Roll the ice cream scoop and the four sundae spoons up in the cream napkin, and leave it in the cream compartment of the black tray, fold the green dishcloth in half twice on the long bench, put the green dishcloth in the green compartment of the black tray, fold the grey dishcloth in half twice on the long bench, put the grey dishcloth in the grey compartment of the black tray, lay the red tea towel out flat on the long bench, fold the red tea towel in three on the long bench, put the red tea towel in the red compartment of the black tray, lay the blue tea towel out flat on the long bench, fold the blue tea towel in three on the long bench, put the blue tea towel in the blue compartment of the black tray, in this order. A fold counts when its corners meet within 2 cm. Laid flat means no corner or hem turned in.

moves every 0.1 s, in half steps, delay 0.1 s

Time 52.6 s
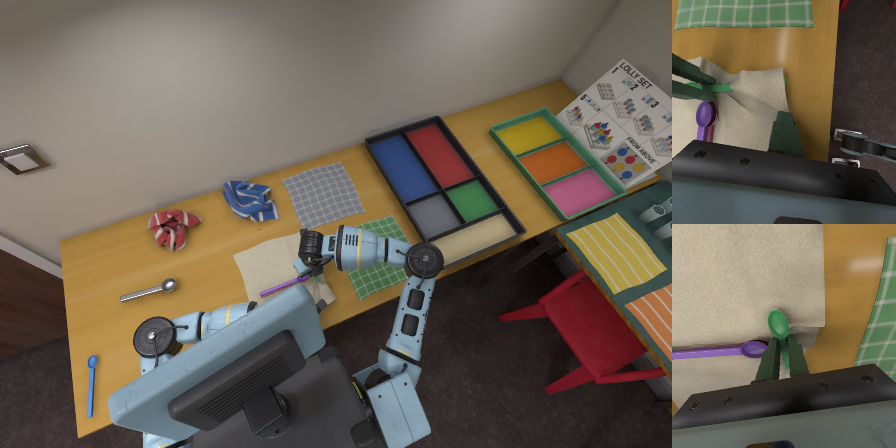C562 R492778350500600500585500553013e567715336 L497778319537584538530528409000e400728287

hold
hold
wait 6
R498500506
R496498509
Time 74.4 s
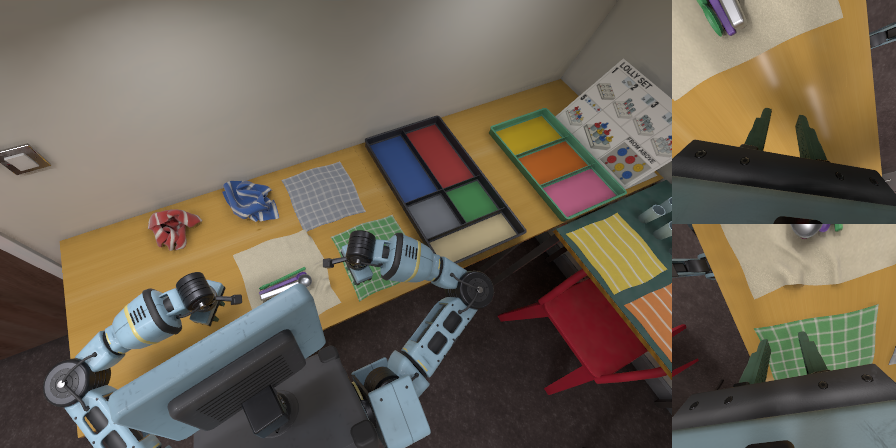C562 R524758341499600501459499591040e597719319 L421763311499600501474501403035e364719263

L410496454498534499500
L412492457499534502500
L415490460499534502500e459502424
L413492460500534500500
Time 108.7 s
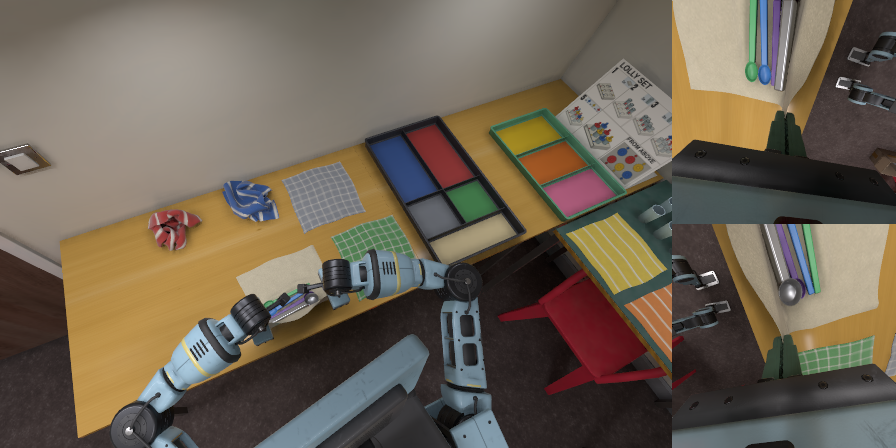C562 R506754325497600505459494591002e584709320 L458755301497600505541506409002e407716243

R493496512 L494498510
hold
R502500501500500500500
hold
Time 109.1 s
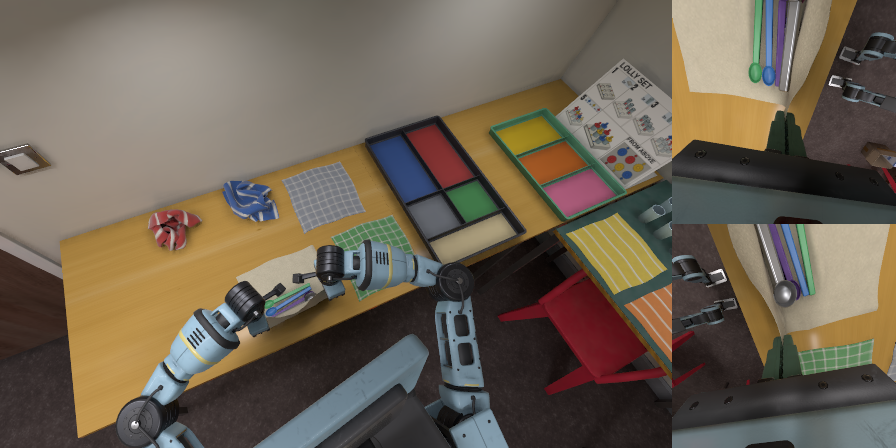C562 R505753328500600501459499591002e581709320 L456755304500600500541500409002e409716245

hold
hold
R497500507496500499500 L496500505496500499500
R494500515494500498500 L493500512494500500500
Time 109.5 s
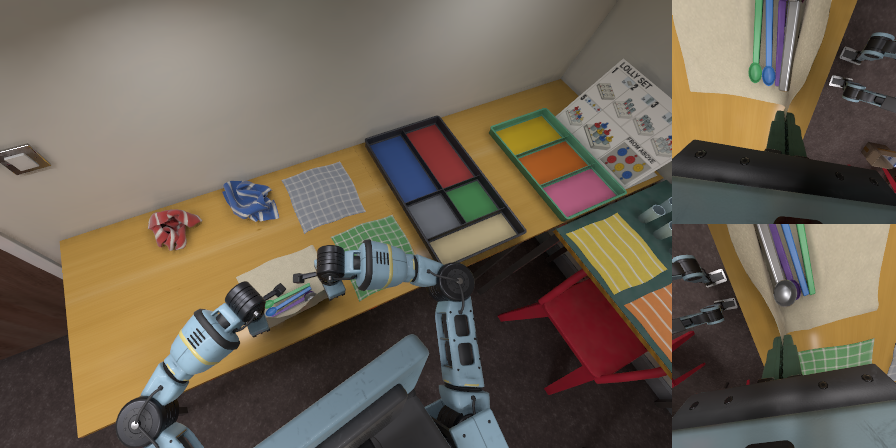C562 R505753329500600500459500591002e581710320 L456755304500600500541500409002e409716245

R492502521493500497500 L488502521491500496500
R492504525491500496500 L484504524491500496500e514490514
R491504529490500494500 L482504525491500496500
R491502529490500494500 L483502528491500496500e519490518
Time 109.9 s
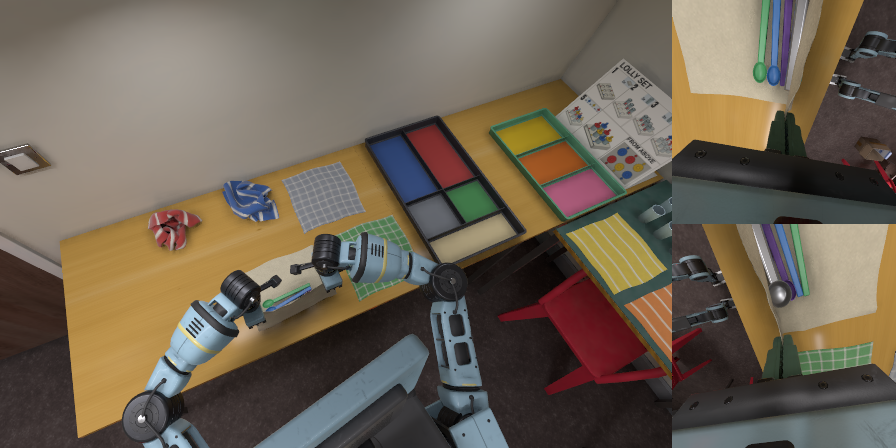C562 R503754334503600494459507591002e577711320 L453756309502600494541493409002e411716247

R491506529491500496500 L482506530489500496500e524496522
R491510529491500496500 L485508528491502496500e525502523
R494516528491500495500 L488514525491500496500e525508523
R492516525493500495500 L489516524493500497500
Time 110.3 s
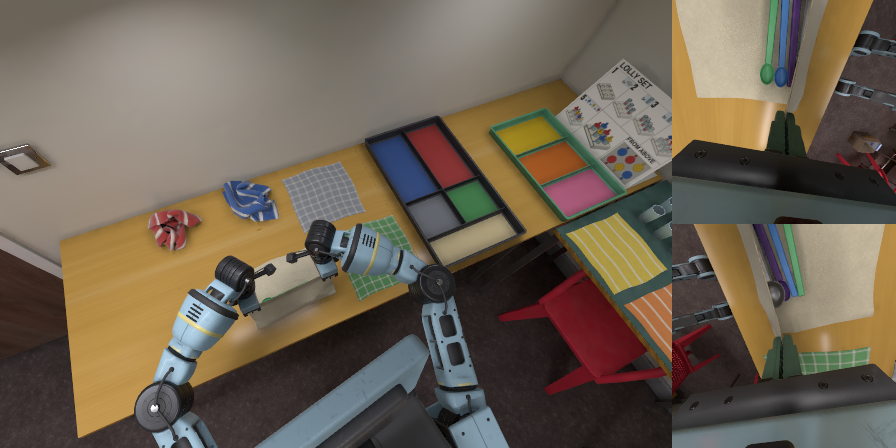C562 R501755340506599486459516590002e570712319 L450757315506599486540485410002e416715252

R491520522495500496500 L489520522492500499500
R491522522495500496500 L488522519492500499500
R491524522493500497500 L490522520494500498500
R492526521493500497500 L490522520494500498500
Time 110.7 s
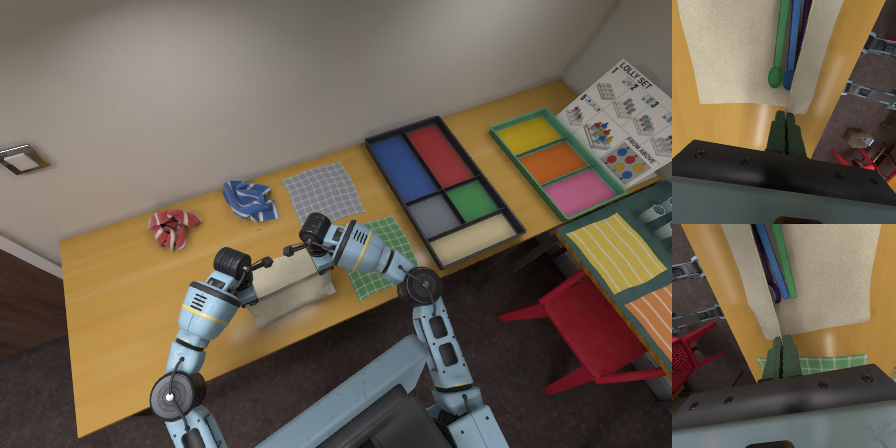C562 R499760344508598481460521589002e562715318 L448761320509598480540479411002e422717256

R493528519495500496500 L493524519494500498500
R494528515 L494524515496500499500
R496532511498500499500 L494526510497500501500
R496534509498500499500 L493530508497500501500
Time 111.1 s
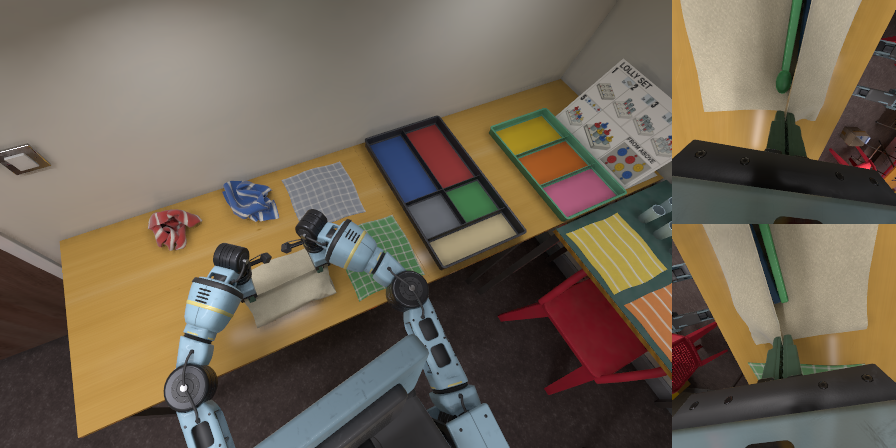C562 R497766348510597477461525588002e555718317 L446766323510597477539475412002e427720260

R499534508499500497500 L493532508496500499500
R500532506499500497500 L493530508
R500526506498500499500 L495524507
R500518504498500499500 L496516505
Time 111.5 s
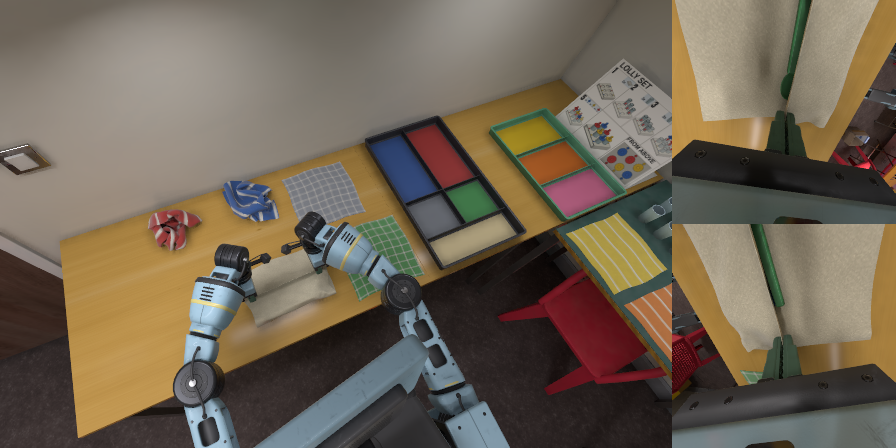C562 R497773349511596475461527588002e552722316 L445773325511596475539473412002e430723262

R501510503
L498502499498500499500
hold
hold
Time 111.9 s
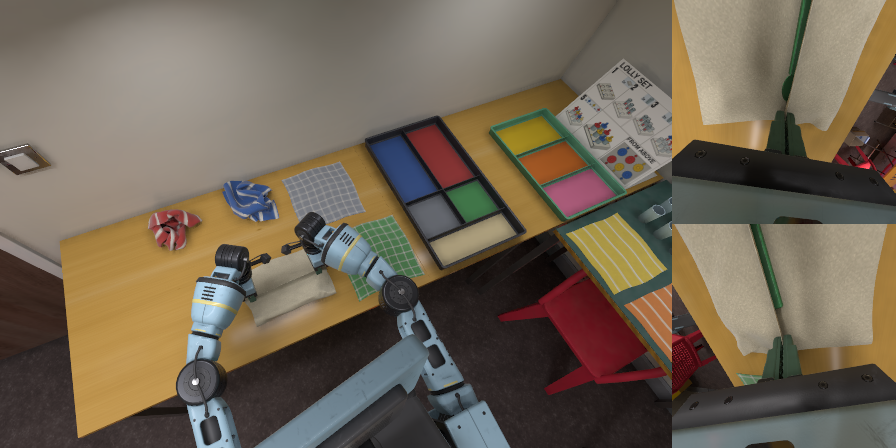C562 R497775350511596475461528588002e550724315 L445774325512596475539472412002e432725263

L498500499499500502500
hold
hold
R500500504503500499500 L496498505502500501500
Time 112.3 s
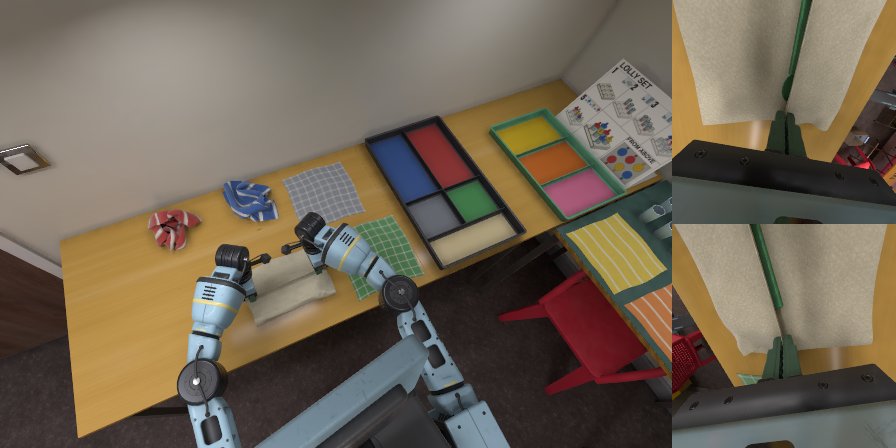C562 R497775350511596475461528588002e550724315 L445775325511596474539472412002e432725263

R496500509504500500500 L495498509504500501500
R494500515506500502500 L491500512505500504500
R495500519506500502500 L490500515505500504500
R495502519507500503500 L492502516507500505500
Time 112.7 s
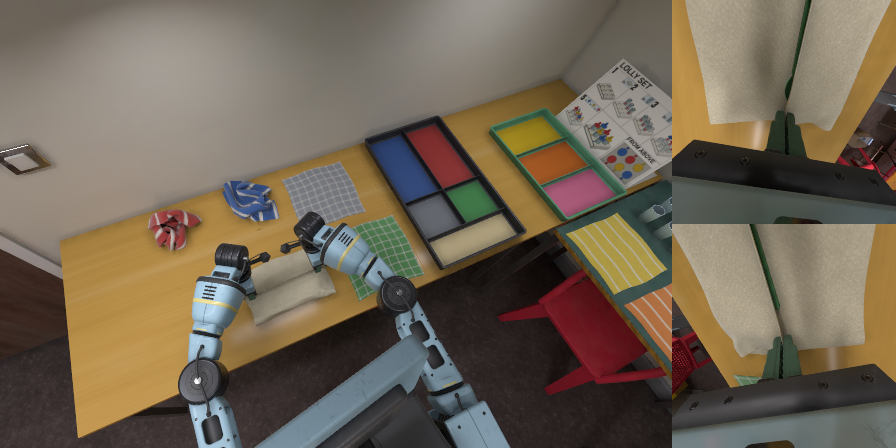C562 R495775352510597477460525588002e549724315 L444775328510597477539475412002e433724263

R493504517507500503500 L492506516507500505500
R497506514 L494510510
R498510510 L496514505
R498512506 L497514503
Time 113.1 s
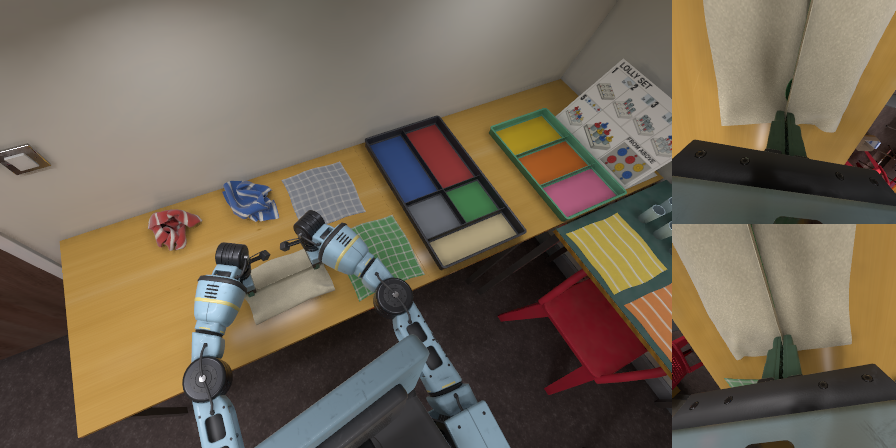C562 R494776355508598480460521589002e547724313 L443776330508598480540479411002e435725264

R499510502 L497512501
hold
hold
hold
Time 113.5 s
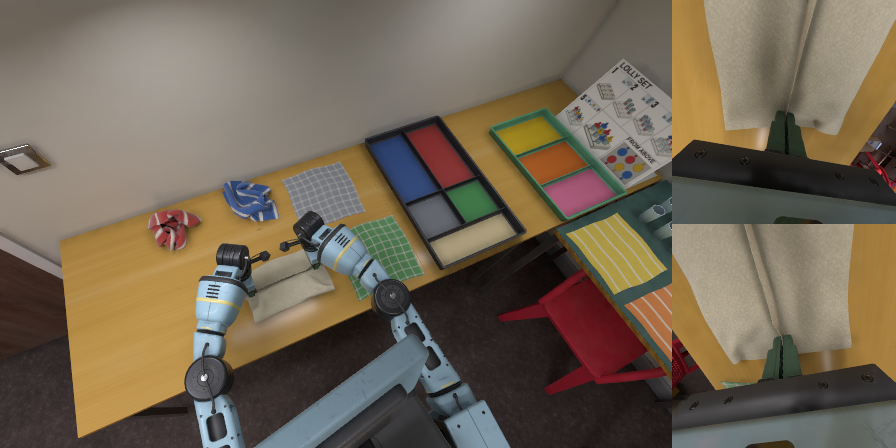C562 R494778355508598481460521589002e545725313 L443778331508598480540479411002e435726264

hold
L498500499
hold
hold
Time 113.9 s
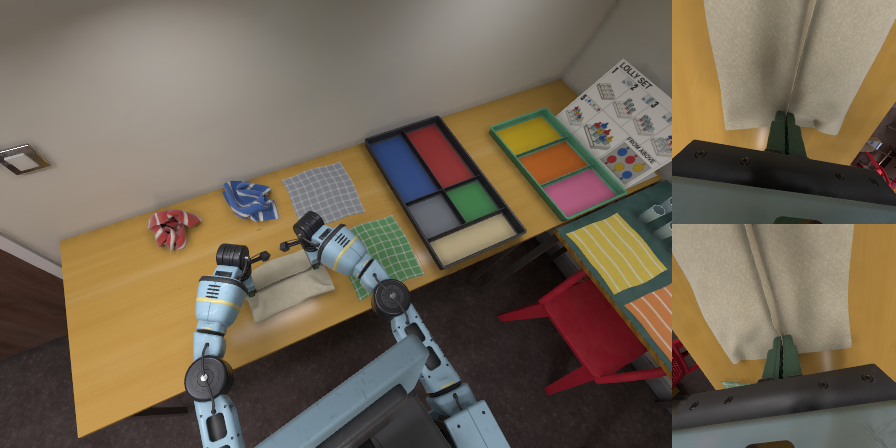C562 R494778355508598481460521589002e545725313 L443778331508598480540479411002e435726264

hold
hold
hold
R503500499 L500500496
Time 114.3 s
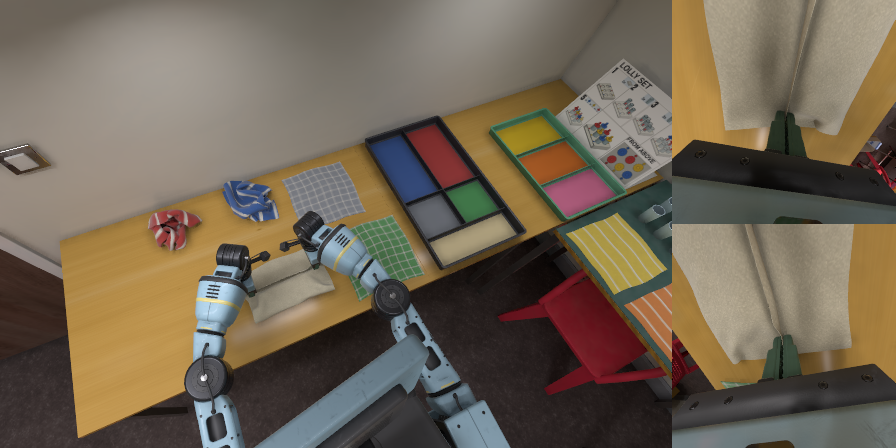C562 R494778355508598481460521589002e545725313 L443778331508598480540479411002e435726264

R504500495 L501500492
R506498490 L502500490
R510498487499500497500 L503498486498500499500
R510500487 L506498485
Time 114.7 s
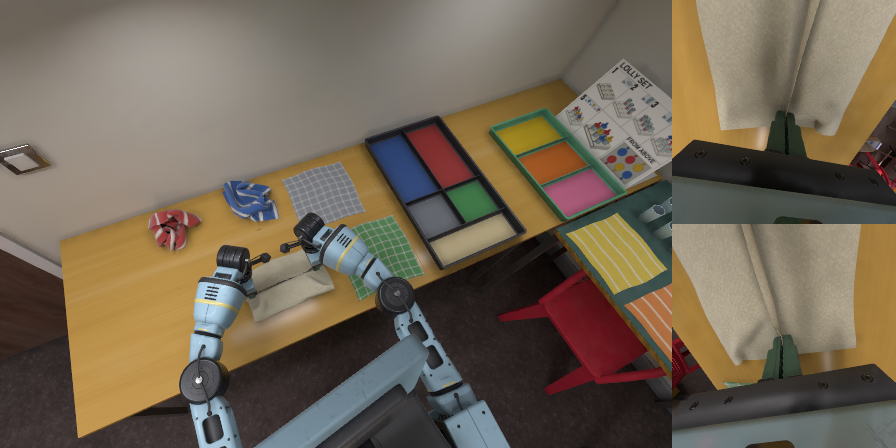C562 R495778354508598481460521589002e548725314 L443778329508598480540479411002e433726263

R508500486496500499500 L506498485498500499500
R510500485 L504498484
R510500485 L504498484496500499500
R510500487499500497500 L504500484
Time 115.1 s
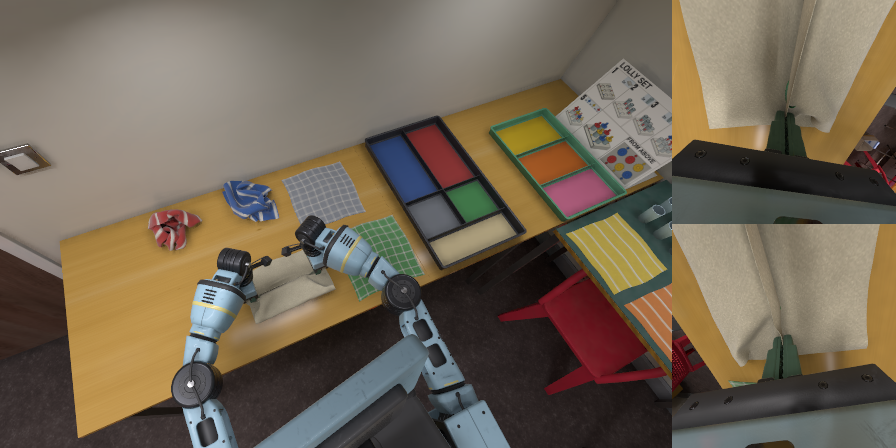C562 R496778351509597479460523589002e553725316 L445778326509597480539478411002e429726261

R509500488 L504502484
R508500490 L501502487
R507500492498500499500 L499500491
L500500496497500501500
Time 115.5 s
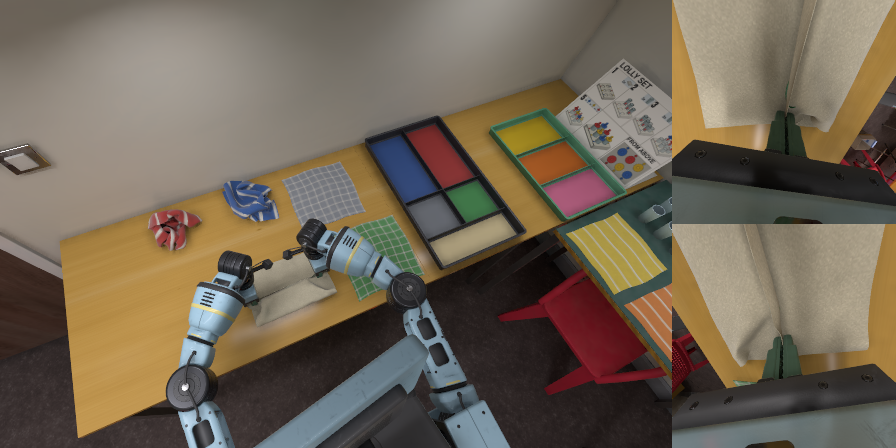C562 R497778348510597479460523589002e556725318 L446778323510597479539477411002e426726260

L499500497
hold
R503498499
hold
hold
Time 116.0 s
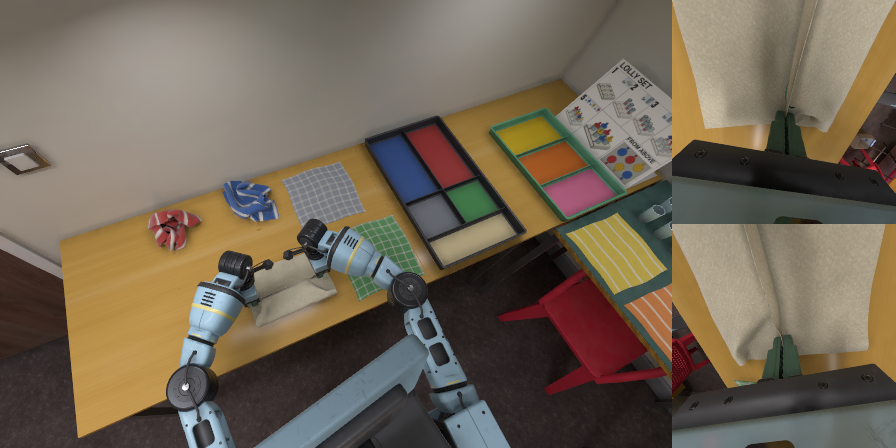C562 R497778348509597478460524588002e557725318 L446778323509597478539476411002e426726260

R500496504495502496500 L495494502494498498500
R498492506490502494500 L496490505489498496500
R497490507488500493500 L497490507487500495500
R498490506490498494500 L500490506489502496500
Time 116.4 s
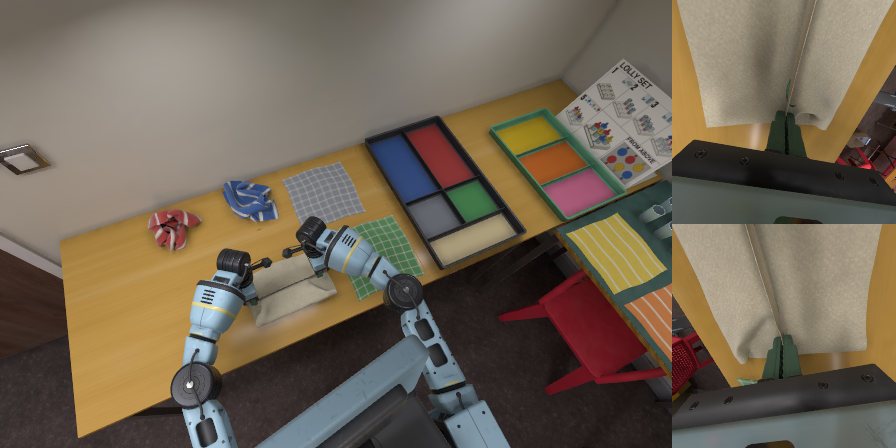C562 R497777348511596474461528588002e552725316 L446777324512596474539472413002e429726262

R499492502493500495500 L501492503493500497500
hold
hold
R500500500
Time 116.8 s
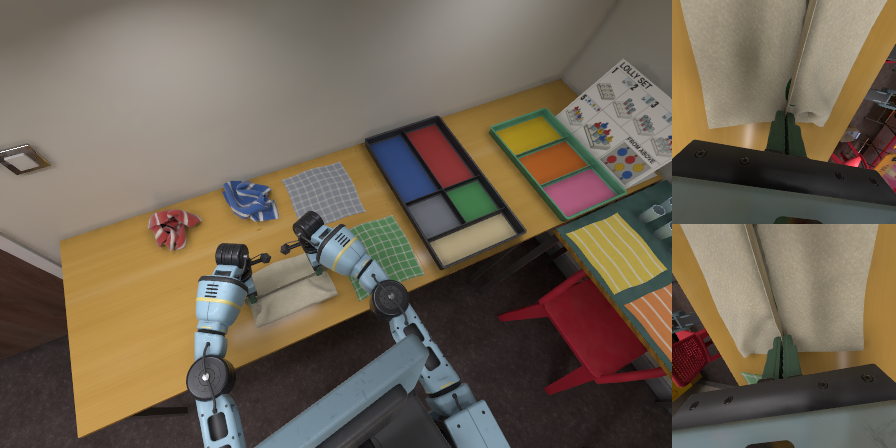C562 R497776349514594469462534586002e544726312 L446776325514594469539466414002e436726265

hold
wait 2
R501500498 L501500498 B501500500
R502500494 L503500497 B503500500
R505500491 L505500493 B504500500
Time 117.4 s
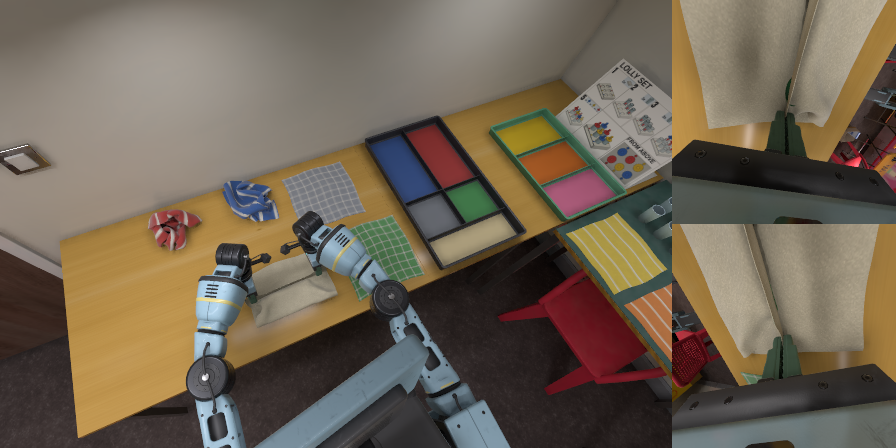C562 R497776349514594469462534586002e545726313 L446776325514594469539466414002e436726265

R506502490 L506500490 B506501500
R508500486 L508500486 B508501500
R508500484 L507500483 B509501500
R509500482 L509502482 B510501500
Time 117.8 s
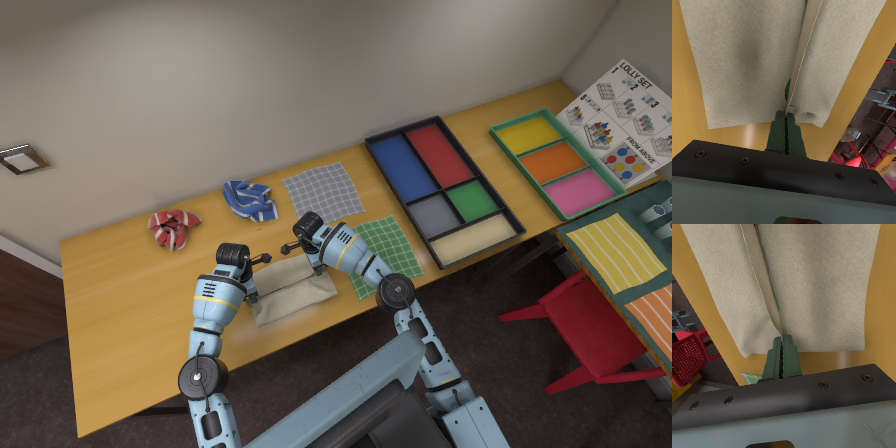C562 R497776349514594469462534586002e549725318 L446776325514594469539466414002e431726265

R512500479 L512500479 B512501500
R514500475 L513500477 B513501500
R514502475 L514500475 B514501500
R515500473 L515500473 B515501500
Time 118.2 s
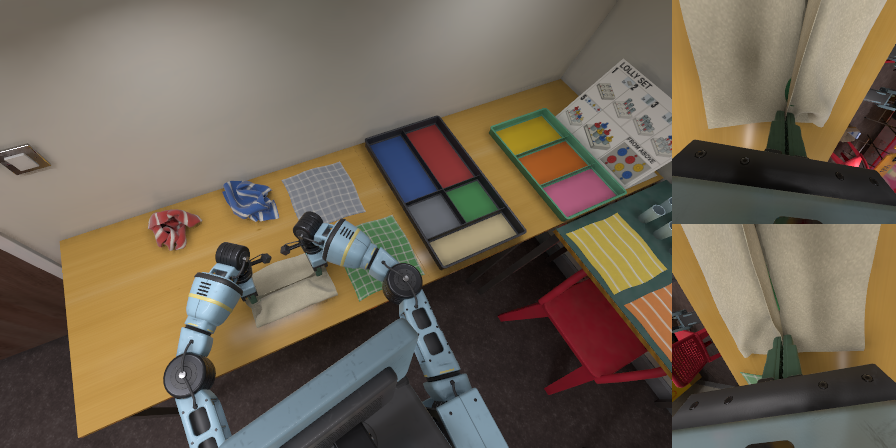C562 R497776349514594469462534586002e555725325 L446776325514594469539466414002e422727266

R515500472 L515500472 B516501501
R515500472 L515500472 B516501501
R515500472 L515500472 B516502500
R517500472 L515500472 B516502500
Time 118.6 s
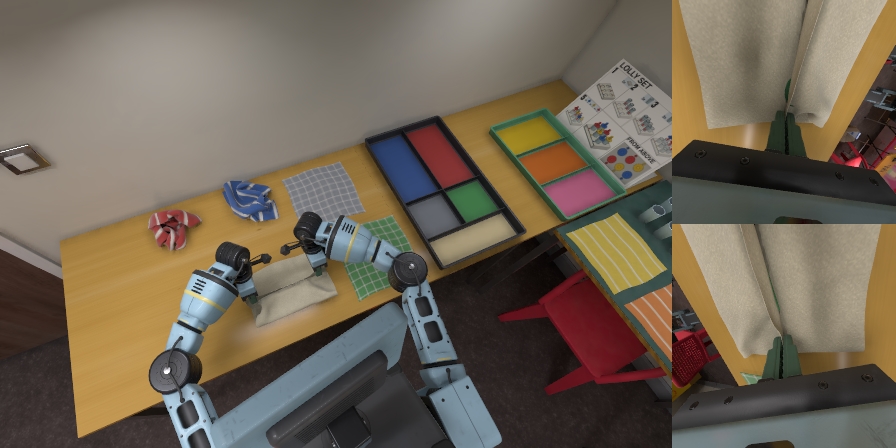C562 R497776349514594469462534586002e559726333 L446776325514594469539466414002e413727269

R517500472e526494506 L515500472 B516501500
R515500472 L515500472 B516501500
R515498473 L515500473e487494490 B515501500
R514498475 L515500473 B514501500
